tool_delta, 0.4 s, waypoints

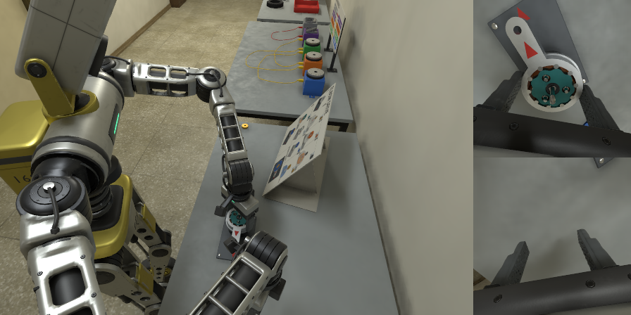R 50 654 216, 0 100 0, 50 0 87, 70. L 7 721 467, 0 100 0, -65 0 76, 80. Base. Camera 786, 0 70 71, 100 0 0

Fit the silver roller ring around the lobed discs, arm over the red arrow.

R500500500 L500500501500500500517 B500500500
